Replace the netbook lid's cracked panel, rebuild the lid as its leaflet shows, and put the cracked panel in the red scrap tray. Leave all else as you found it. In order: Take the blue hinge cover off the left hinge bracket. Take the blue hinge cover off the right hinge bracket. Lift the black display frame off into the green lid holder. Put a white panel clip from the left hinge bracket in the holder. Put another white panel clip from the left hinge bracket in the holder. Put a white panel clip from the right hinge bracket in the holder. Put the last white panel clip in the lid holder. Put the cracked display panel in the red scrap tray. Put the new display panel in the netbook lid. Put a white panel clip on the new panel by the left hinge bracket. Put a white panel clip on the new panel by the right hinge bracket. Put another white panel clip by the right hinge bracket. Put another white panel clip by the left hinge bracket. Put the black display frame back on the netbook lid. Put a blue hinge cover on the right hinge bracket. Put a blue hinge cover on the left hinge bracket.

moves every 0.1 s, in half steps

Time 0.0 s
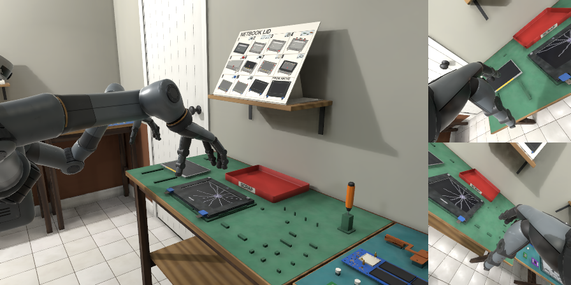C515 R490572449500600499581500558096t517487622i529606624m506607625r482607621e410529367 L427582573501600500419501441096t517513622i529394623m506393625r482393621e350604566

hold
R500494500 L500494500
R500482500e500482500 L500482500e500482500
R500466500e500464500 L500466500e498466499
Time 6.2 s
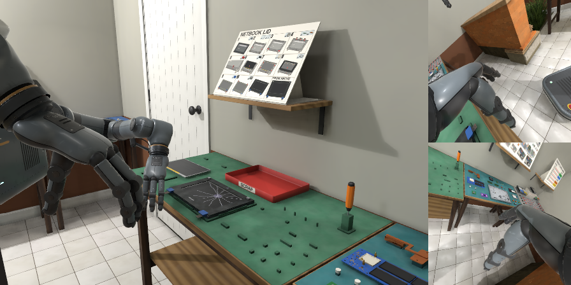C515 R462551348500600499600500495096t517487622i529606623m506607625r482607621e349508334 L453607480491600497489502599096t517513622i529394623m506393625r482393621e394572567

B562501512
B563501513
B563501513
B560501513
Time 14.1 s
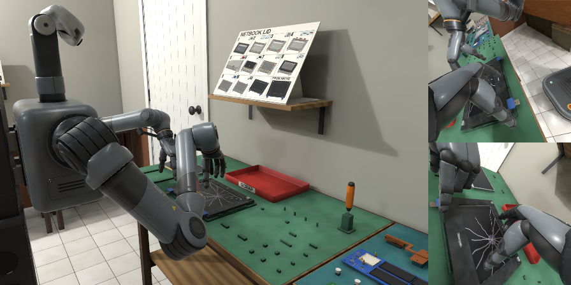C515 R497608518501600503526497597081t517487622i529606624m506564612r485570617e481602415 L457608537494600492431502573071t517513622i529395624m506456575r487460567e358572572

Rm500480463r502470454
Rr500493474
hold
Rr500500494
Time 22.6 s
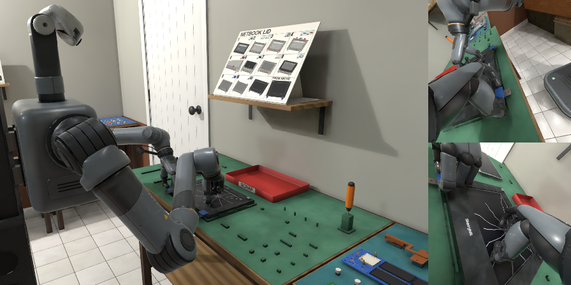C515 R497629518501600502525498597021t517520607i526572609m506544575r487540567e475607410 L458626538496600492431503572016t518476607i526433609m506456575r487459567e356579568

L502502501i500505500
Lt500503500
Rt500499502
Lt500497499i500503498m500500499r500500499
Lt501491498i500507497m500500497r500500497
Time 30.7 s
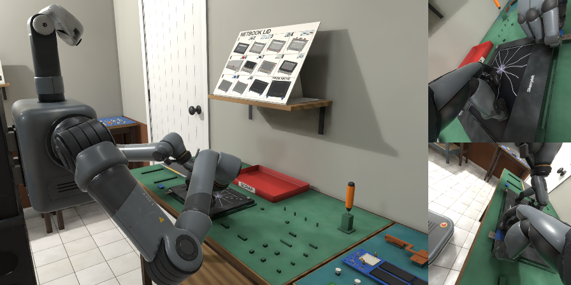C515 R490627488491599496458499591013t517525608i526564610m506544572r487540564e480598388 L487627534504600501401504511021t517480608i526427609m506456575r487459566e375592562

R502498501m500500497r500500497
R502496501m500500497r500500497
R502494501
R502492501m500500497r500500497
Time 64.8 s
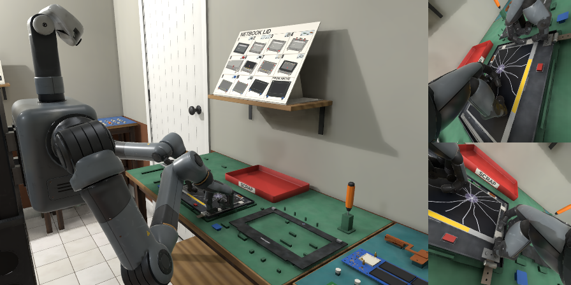C515 R504629495503600501590496542005t517531608i525561609m506544575r487540567e463613400 L487627534504600501401504511012t517474607i526434609m506457575r487460567e376588565

Ri500495500 Lt500500502
Rt500497500i500495500 Lt500501503
Rt501501498i500497497m500500499r500500499
Ri500497497m500500498r500500498
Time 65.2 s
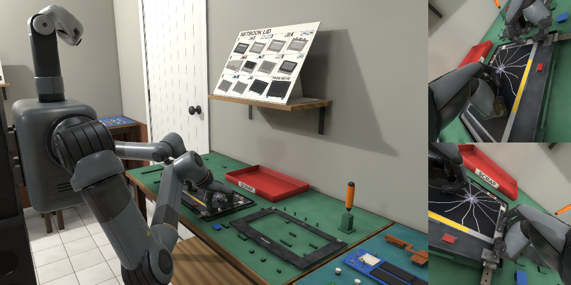C515 R504629495503600501591496542004t518530607i525557609m506544574r487540567e463613401 L487627534504600501401504511013t517474607i526433609m506457575r487460567e376588565

Rt500505498i499495497m500500497r500500497 L499516502
R499500502m500500497r500500497
Rm500500497r500500497 Lt501500503
Rt500505499i499493497m500500497
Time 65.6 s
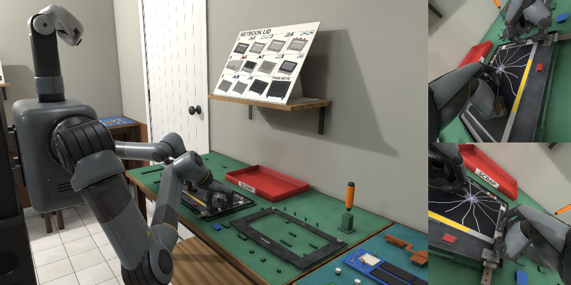C515 R504629495503600501591496542003t517531607i525558609m506544571r487540563e463613401 L487627534504600501401504511012t517474607i526433609m506457575r487460567e376588565

R502500501t501505498r500501498
R502498501t501506498i500492496m500500498r500501498 L500516503
Rm500500498r500501498
R500496500t501507497i499491495r500500498
R500494500t501509496i499490494m500500498r500500498
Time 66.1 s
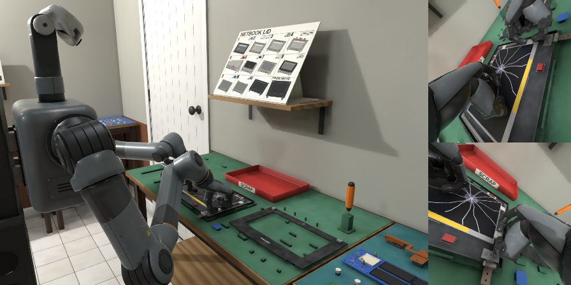C515 R504628495503600501591497542003t517532608i525558610m506544568r487542560e463613401 L487627534504600501401504511012t518474607i526433609m506457575r487460567e376588565

R502492501t501509496i499488493
R502490501t501510496m500501498r500501499
R503492500i499488493r500501499 Lt500501503
R510484497t502512495i499488493m500501498r500501499
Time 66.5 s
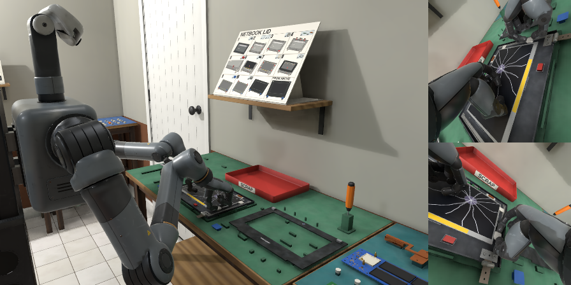C515 R504626494503600502590496542003t517531608i525557610m506545566r487542559e463613401 L487627534504600501401504511012t518473607i526433609m506457575r487460567e376588565

R519478491t502513494r500500498
R539486476
R557498465
R557516465
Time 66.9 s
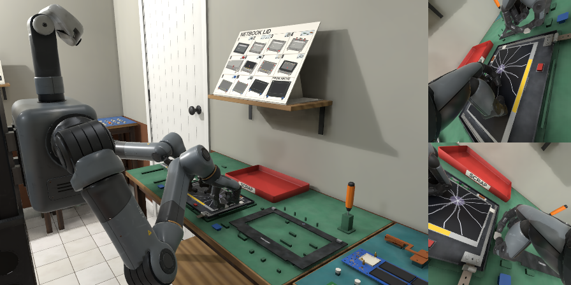C515 R512623490503600501590496542003t517531608i525556610m506545564r487542557e465611399 L487627534504600501401504511012t518473608i526433609m506457575r487460567e376588565

R547528472 Lt500501502
R528532485498500499500e501494478
R511532495
R503520500
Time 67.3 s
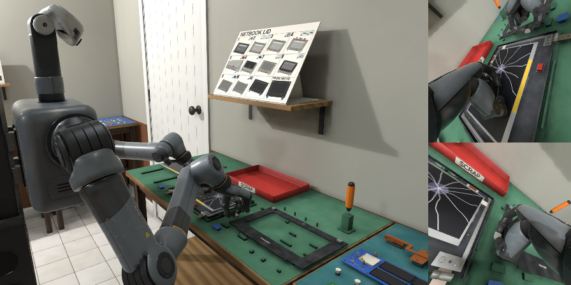C515 R518629485504600501590497543003t517531608i525556610m506545564r487542557e465610394 L487627534504600501401504511012t517474607i526433609m506457575r487460567e376588565

hold
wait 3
R503502502
hold
R503502502
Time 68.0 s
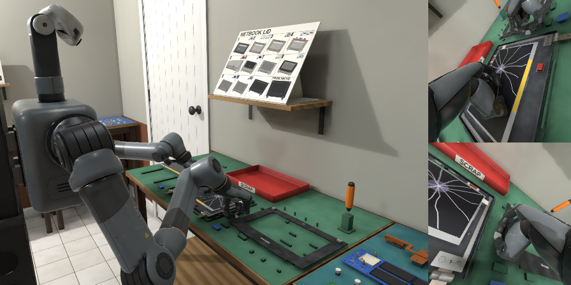C515 R518630486504600501590496543003t517531608i525556610m506545564r487542557e465610394 L487627534504600501401504511012t517474607i526433609m506457575r487460567e376588565

hold
Rt503514493m500500499r500501500
Rt502510495i499491495
R502504501t501504498i500497498r500501500 Lt499501501
Rt500499500i500501500m500500501r500499500
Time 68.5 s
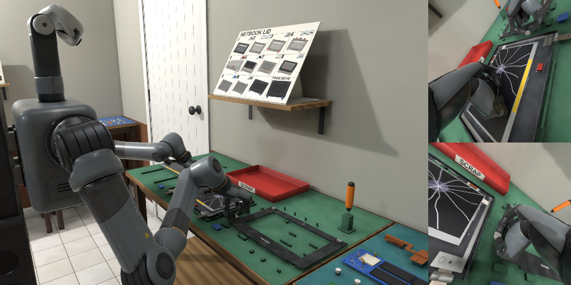C515 R518630486504600501590496543003t517531608i525557610m506545564r486543557e465610394 L487627534504600501401504511012t517474607i526433609m506457575r487460567e376588565

R502504501t500498500m500500501
Rt500497500i500502500 Lt500501502
Rt500496500i501506500m500499502r500499502
R503498502t500494500i501509499m500499505r500499505
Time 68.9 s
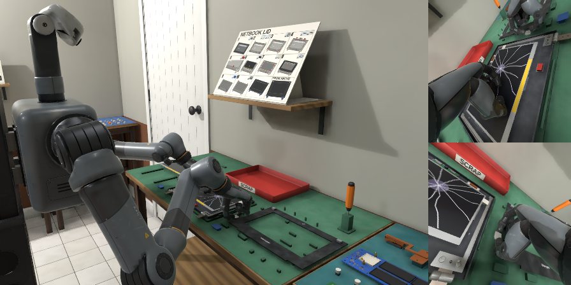C515 R518630486504600501590496543007t517528608i525559610m506545565r487542557e465610394 L487627534504600501401504511012t517474607i526433609m506457575r487460567e376588565

R503480502t501497500m500499507r500499505
R504460508m500499507r500499506
R510458537t500501500m500500505r500499505
R520468568m500500503r500500504
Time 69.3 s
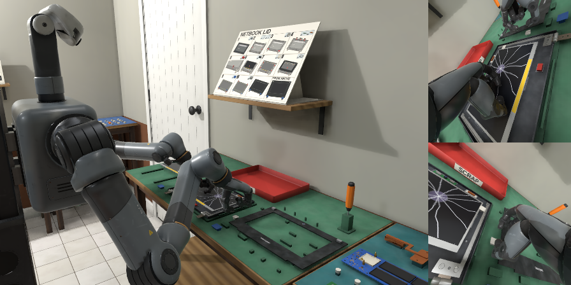C515 R519623489504600501590496543013t517526608i526566609m506543573r487540564e468610399 L487627534504600501401504511012t517474607i526433609m506457575r487460567e376588565

R526484588
R526500590m500500501r500500501
R520520568r500500501
R512536538 Lt500501502
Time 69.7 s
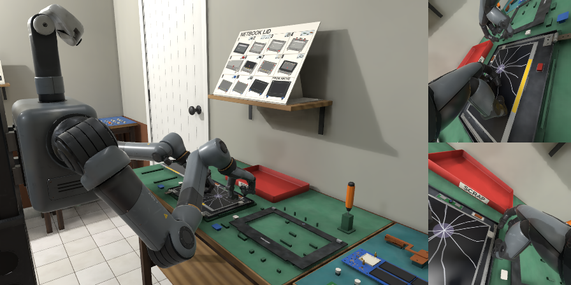C515 R524623507503600500590497543013t517526608i526567609m506544574r487540566e475607415 L487627534504600501401504511012t517474607i526433609m506457575r487460567e376588565

R507534515
R502524504
R502514501
R502508501
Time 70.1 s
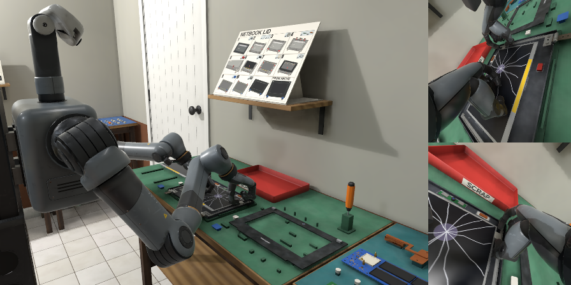C515 R524628508504600501590496543013t517526608i526567609m506544574r487540567e474608416 L487627534504600501401504511012t517474607i526433609m506457575r487460567e376588565

R503506500
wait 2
R502502501
Rt501503499i500498500
Rt500505499i499495500
